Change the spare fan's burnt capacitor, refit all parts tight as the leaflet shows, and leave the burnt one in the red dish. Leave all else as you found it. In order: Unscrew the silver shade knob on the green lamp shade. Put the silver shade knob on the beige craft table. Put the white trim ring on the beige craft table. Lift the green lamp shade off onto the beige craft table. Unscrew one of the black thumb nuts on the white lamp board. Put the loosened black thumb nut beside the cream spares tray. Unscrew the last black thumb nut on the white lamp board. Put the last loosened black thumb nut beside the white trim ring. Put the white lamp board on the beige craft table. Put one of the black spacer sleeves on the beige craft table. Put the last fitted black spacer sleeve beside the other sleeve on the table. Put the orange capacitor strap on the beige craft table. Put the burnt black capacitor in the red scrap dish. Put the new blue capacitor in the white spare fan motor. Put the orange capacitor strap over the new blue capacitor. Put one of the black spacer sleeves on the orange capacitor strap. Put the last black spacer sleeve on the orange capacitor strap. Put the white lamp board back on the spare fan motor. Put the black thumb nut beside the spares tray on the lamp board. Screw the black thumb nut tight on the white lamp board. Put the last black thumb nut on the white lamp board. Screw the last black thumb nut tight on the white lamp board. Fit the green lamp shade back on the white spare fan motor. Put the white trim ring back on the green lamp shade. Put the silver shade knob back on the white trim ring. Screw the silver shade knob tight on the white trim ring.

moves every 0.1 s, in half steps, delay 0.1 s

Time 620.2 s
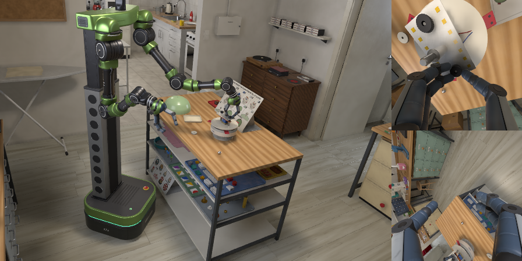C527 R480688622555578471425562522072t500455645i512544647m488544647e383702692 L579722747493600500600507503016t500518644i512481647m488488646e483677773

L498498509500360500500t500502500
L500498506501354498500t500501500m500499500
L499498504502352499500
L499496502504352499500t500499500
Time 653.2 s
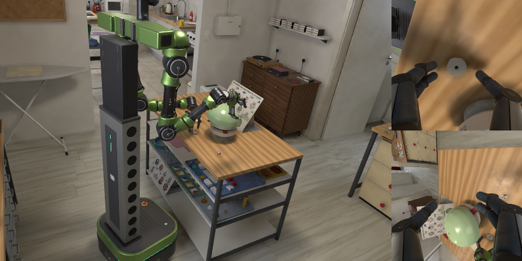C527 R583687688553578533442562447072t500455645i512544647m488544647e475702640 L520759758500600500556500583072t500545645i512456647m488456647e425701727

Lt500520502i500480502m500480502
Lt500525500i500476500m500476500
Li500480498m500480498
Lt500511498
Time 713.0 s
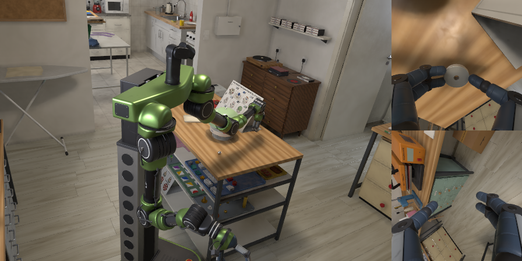C527 R558730444552578466427561530072t500455645i512544647m488544647e470746521 L631750757500600500544500590037t500528629i512474631m488474631e567706677

R497444500e500444500 L499440499e503442500
R497444500e500444500 L499440499e501444499
R499446499e500444500 L497444497e501444499
R497444497e500444500 L496442499e501444499
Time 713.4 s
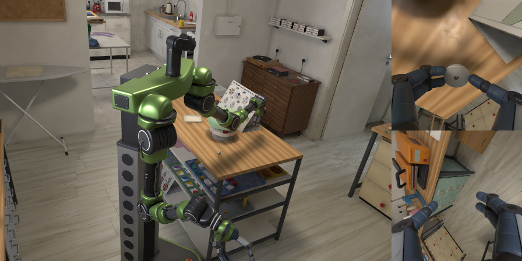C527 R558721444552578465427562530072t500455645i512544647m488544647e470738521 L631740757500600500544500590037t500528629i512474631m488474631e567697677

R497444497e500444500 L496442499e501444499
R496444499e499444501 L497442500e500442500
R497446500e499444501 L499444499e501442499
R497444500e500444500 L499442499e503442500
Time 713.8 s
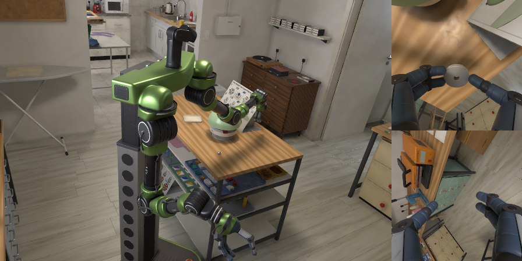C527 R558712444552578466427562530072t500455645i512544647m488544647e470729521 L631732757500600500544500590037t500528629i512474631m488474631e567688677

R499444499e500444500 L499442499e501444499
R497444497e500444500 L496442499e501444499
R497444497e500444500 L496440499e501442499
R496444499e499442501 L496442499e501442499
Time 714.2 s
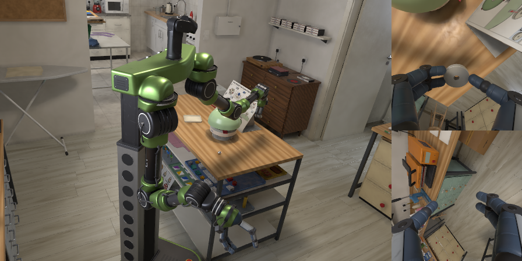C527 R558703444552578466427561530072t500455645i512544647m488544647e470720521 L631723757500600500544500590037t500528629i512474631m488474631e567679677

R497444500e499442501 L497440500e503440500
R497442500e499442501 L499440499e503442500
R499442499e500444500 L499440499e503442500
R497444497e500444500 L497442497e501444499
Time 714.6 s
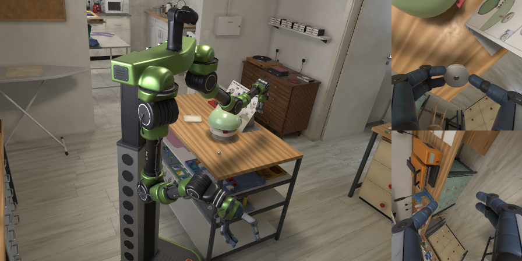C527 R558694444552578466427561530072t500455645i512544647m488544647e470711521 L631714757500600500544500590037t500528629i512474631m488474631e567670677

R497444497e500444500 L497442497e501444499
R496444499e499444501 L496442499e501442499
R496444499e499442501 L497442500e501442501
R496444499e500442500 L497440500e501442501
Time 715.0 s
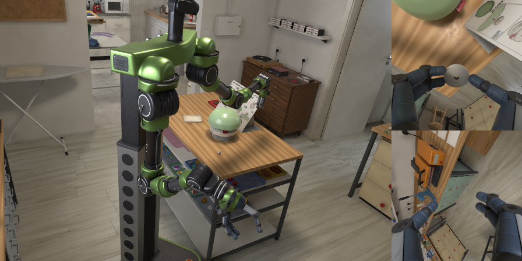C527 R558686444552578466427561530072t500455645i512544647m488544647e470702521 L631705757500600500544500590037t500528629i512474631m488474631e567662677

R497444497e500444500 L497442500e503442500
R499448499e497444503 L497446497e501444499
R499456499e495444506 L497454497e501446499
R497468500e495456506 L497466497e501458499
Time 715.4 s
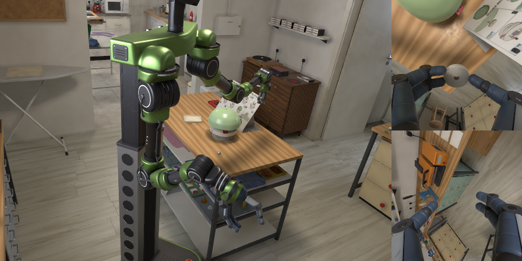C527 R558677444552578465427562530072t500455645i512544647m488544647e470693521 L631696757500600500544500590037t500528629i512474631m488474631e567653677

R496480499e496472504 L496478499e501472499
hold
hold
hold
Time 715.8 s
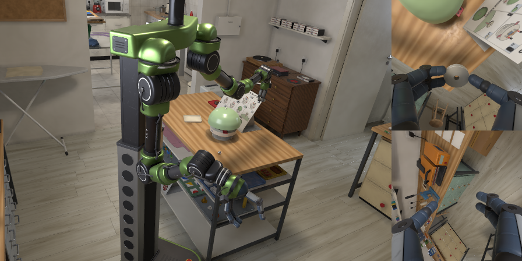C527 R558673444552578466427562530072t500455645i512544647m488544647e469688522 L631693757500600500544500590037t500528629i512474631m488474631e567648677

L489496498501498501500
L443504497500490500500
L391512498500482500500
L347522496500476500500
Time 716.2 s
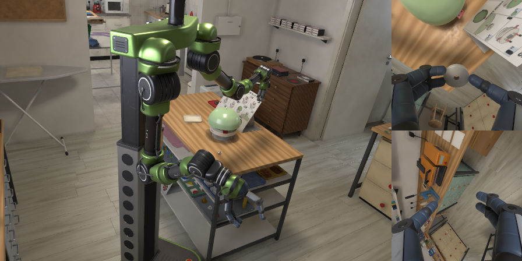C527 R558673444552578466427561530072t500455645i512544647m488544647e469687522 L628693757500600500541500591037t500528629i512474631m488474631e566649676

L328524495500474500500
L323526495499474501500
L324528497499472501500
L331534498499474501500
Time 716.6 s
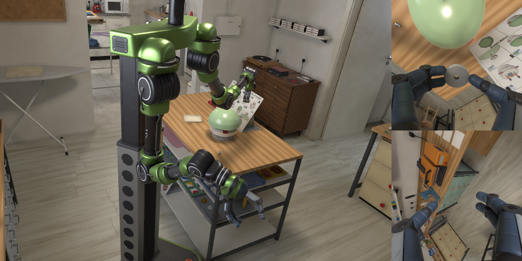C527 R558673444552578465427562530072t500455645i512544647m488544647e469687522 L602697757500600500528500596037t500528629i512474631m488474631e552663671

L344538498499476501500
L388536498499482501500
L435532497
L473526497
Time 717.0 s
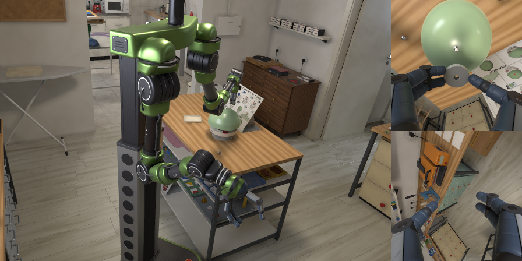C527 R558673444552578466427562530072t500455645i512544647m488544647e469687522 L580703757500600499516501599037t500528629i512474631m488474631e540671666

L490520499
L497514497
L499510499
L497506497
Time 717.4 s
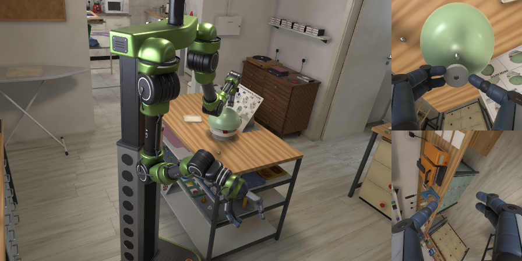C527 R558673444552578465427561530072t500455645i512544647m488544647e469687522 L578706757500600499515501599037t500528629i512474631m488474631e538672665

L497504497
hold
hold
hold
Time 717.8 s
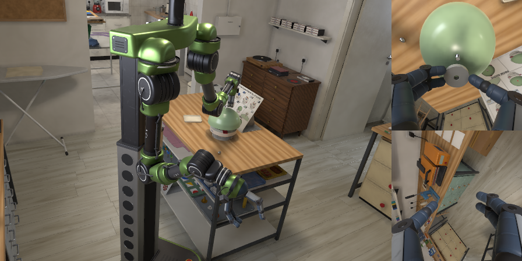C527 R558673444552578466427562530072t500455645i512544647m488544647e469687522 L578707757499600499515501599037t500528629i512474631m488474631e538673665

L483500501501500499500
L470500503501500496500
L462502503503500494500
L463502502503500494500
L470502503
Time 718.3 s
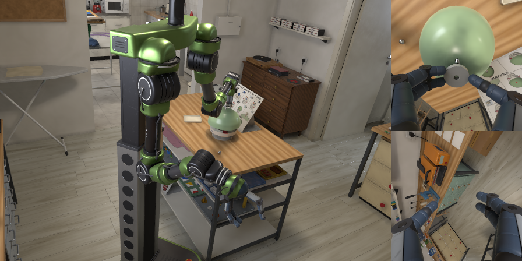C527 R558673444552578466427561530072t500455645i512544647m488544647e469687522 L575708757501600500515500599037t500528629i512474631m488474631e536674664

L480502501
L489502501500500497500
L493502499
hold
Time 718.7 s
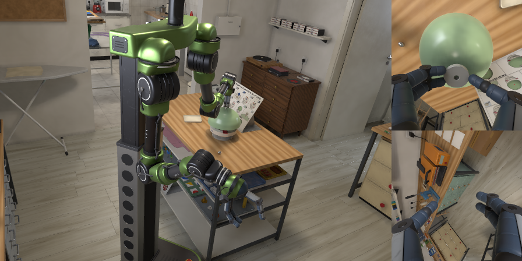C527 R558673444552578465427562530072t500455645i512544647m488544647e469687522 L571708758503600501515499599037t500528629i512474630m488474631e534675663

hold
hold
L499500499
L499502499
L499504499
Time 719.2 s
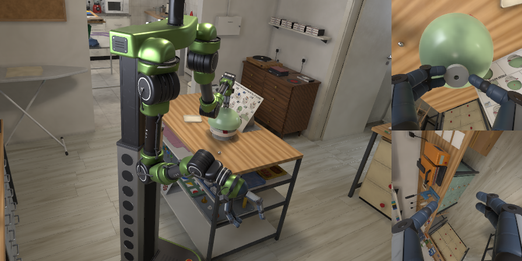C527 R558673444552578465427562530072t500455645i512544647m488544647e469687522 L571709758503600500515499599037t500528629i512474630m488474631e534675663

L497506497
L497506497
L496506499
hold
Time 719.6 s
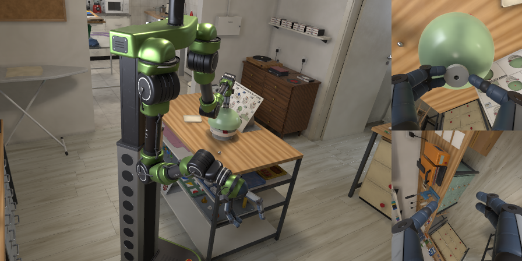C527 R558673444552578465427562530072t500455645i512544647m488544647e469687522 L571710758503600500515499599037t500528629i512475630m488474631e534675663

hold
hold
L499498499
hold
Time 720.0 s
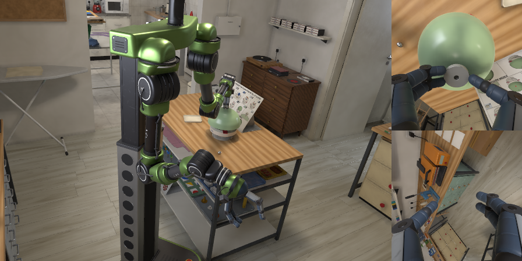C527 R558673444552578466427562530072t500455645i512544647m488544647e469687522 L571711758503600500515499599037t500528629i512475630m488474631e534675662

hold
hold
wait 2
L499508499
L499516499
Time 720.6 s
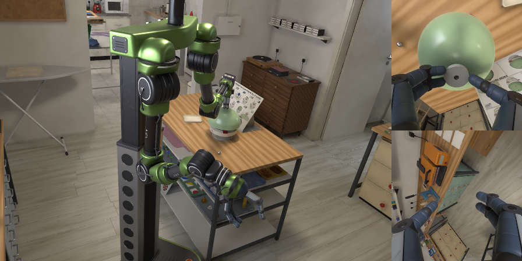C527 R558673444552578465427562530072t500455645i512544647m488544647e469687522 L571711758503600500515499599037t500528629i512475630m488474631e534675662

L499520499
L499516499
L499512499
L499508499
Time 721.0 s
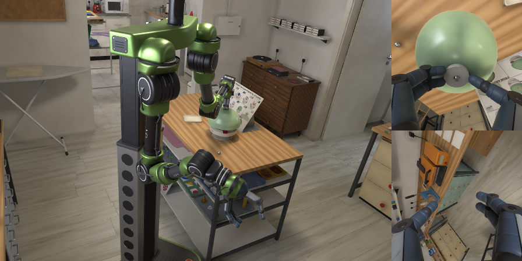C527 R558673444552578465427562530072t500455645i512544647m488544647e469687522 L571714758503600500515499599037t500528629i512475630m488474631e534675662

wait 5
L499500499
hold
hold
Lt500498500i500501500m500502499
Lt500500501i500501500m500501500
Lt500502500i500498500m500498500
Lt500503500i500497500m500497500
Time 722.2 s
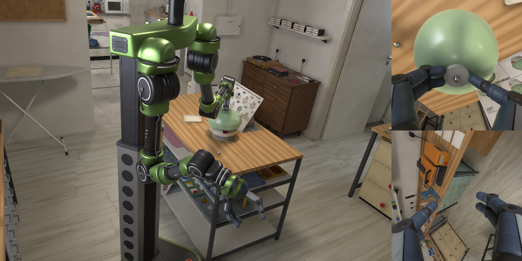C527 R558673444552578466427562530072t500455645i512544647m488544647e469687522 L571715758503600500515499599038t500529630i512474630m488474631e534675662

Lt500504500i500496500m500496500
Lt500503501i500496500m500496500
Lt500501500i500496500
Lm500497500
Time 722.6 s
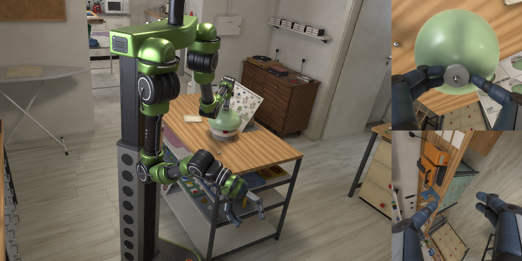C527 R558673444552578465427562530072t500455645i512544647m488544647e469687522 L572715758503600500515499599045t500533630i512471630m488470631e534675662

L497492497i500497500m500499500
L496482499m500499500
L496460499t500501500i500499501
L496434499
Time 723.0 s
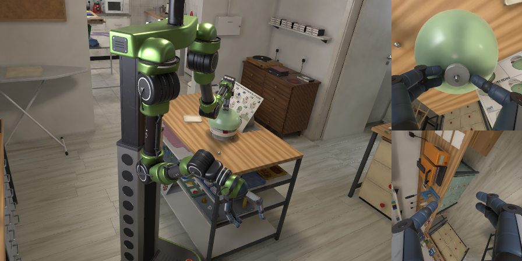C527 R558673444552578465427562530072t500455645i512544647m488544647e469687522 L571714758503600500515499599047t500532630i512468630m488468631e534675662

L496420480500486500500
L491418448497466500500
L486440411496442499500
L482474386496424499500
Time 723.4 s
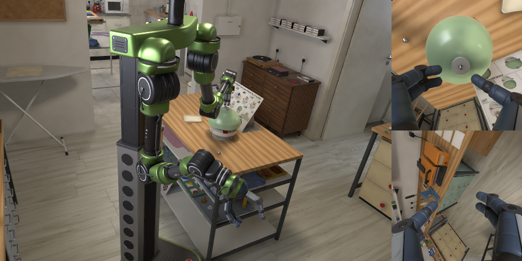C527 R558673444552578465427562530072t500455645i512544647m488544647e469687522 L571702754503600500506499600048t500533630i512468631m488468631e535675662

L480514371496412499500
L477548365493406499500
L477580365493406499500
L477606368493406499500
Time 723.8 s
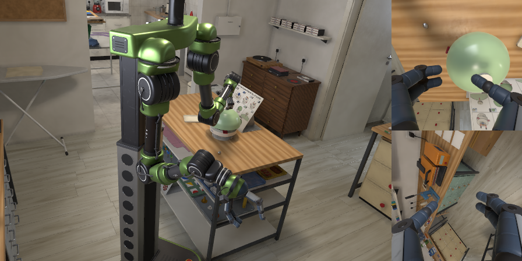C527 R558673443552578465427561530072t500455645i512544647m488544647e469687522 L568704734505600500461502592048t500533630i512468631m488468631e533681651

L477626371494410500500
L477640376494414500500
L478646382494418500500
L478648385494418500500
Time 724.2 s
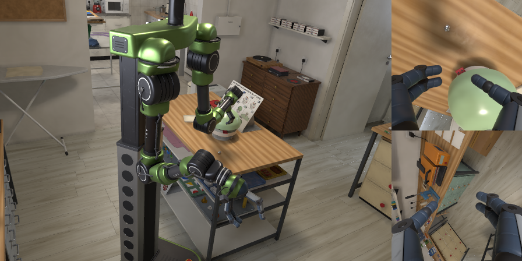C527 R558673444552578465427561530072t500455645i512544647m488544647e469687522 L565724714506600499422505562048t500533630i512468631m488468631e528685636

L480636398494428500500
L484612420497444500500
L486588444497460500500
L491570459497470500500
